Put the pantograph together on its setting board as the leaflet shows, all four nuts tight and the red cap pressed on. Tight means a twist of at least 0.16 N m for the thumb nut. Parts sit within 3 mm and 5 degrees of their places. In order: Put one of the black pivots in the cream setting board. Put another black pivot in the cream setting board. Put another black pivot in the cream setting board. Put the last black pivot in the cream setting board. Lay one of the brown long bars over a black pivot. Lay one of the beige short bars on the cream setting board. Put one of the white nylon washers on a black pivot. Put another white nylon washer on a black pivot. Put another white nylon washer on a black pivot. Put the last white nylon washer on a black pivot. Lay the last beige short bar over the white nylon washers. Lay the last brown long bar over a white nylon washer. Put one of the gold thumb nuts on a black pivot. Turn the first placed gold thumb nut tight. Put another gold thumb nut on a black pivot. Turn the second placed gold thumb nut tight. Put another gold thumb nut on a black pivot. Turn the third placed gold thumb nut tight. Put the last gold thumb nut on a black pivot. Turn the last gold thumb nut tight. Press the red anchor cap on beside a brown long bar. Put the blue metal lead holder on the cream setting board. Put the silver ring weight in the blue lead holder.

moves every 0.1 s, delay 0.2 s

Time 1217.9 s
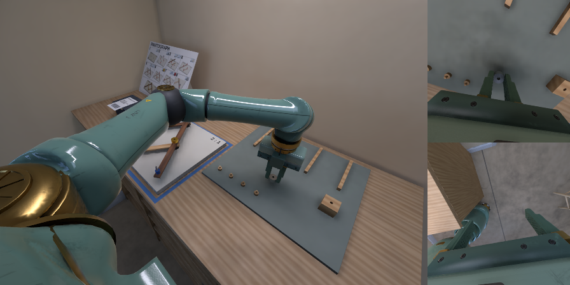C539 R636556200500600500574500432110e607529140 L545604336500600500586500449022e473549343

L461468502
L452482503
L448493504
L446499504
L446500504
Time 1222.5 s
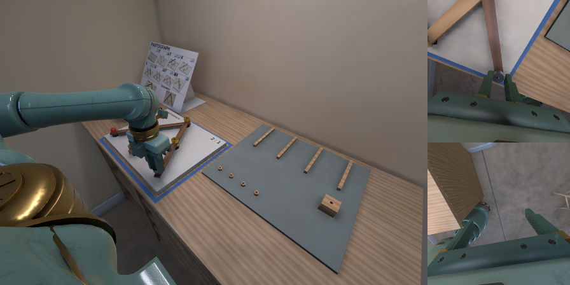C539 R636556200500600500574500432110e607529140 L458600339500600500586500449025e391541312

hold
hold
hold
L500500500500500500513
hold
hold
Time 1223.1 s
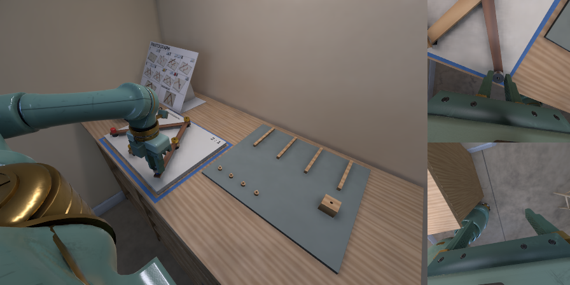C539 R636556200500600500574500432110e607529140 L458600339500600500586500449025e391542312

hold
L500497499
L500486499
L500474500
L500471500
L500476499
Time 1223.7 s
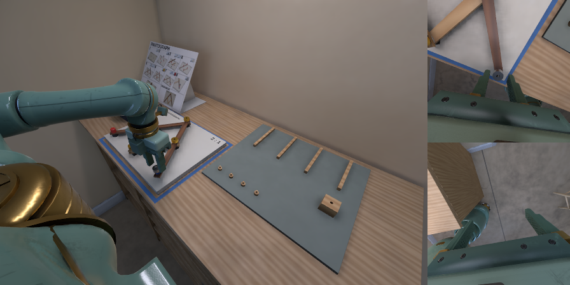C539 R636556200500600500574500432110e607529140 L458596339500600500586500449038e391542312

L499486499
hold
hold
L500500500
L500498500
L500490500
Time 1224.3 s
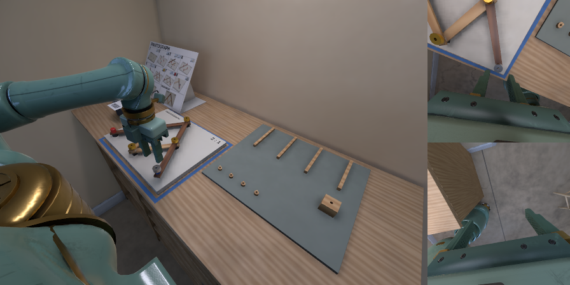C539 R636556200500600500574500432110e607529140 L458587339500600500586500449038e391540312

L500480500
L500471500
L500466500
L500470500
L500479500e505500507
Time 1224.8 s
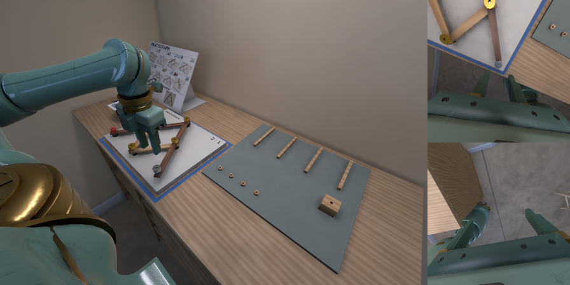C539 R636556200500600500574500432110e607529140 L458578339500600500586500449038e392539313

L500489500
hold
hold
hold
L500499500
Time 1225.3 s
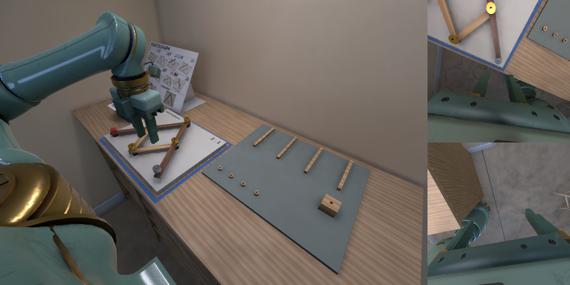C539 R636556200500600500574500432110e607529140 L458570339500600500586500449038e394539315

hold
hold
hold
hold
hold
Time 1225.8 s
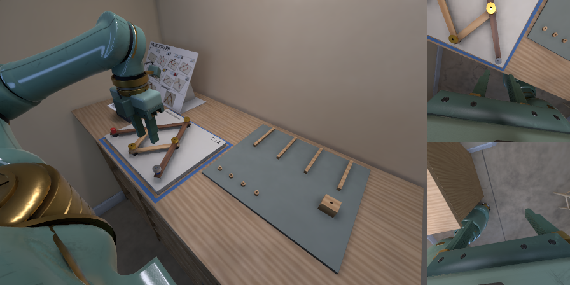C539 R636556200500600500574500432110e607529140 L458570339500600500586500449038e394539316

hold
hold
hold
hold
hold
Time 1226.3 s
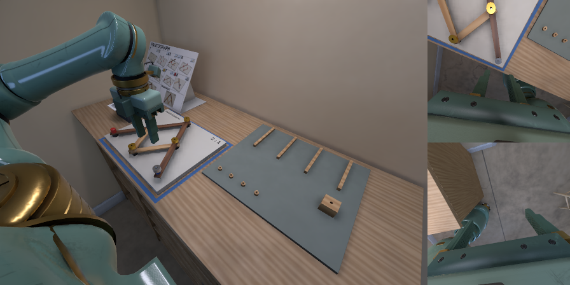C539 R636556200500600500574500432110e607529140 L458570339500600500586500449038e394539316

done
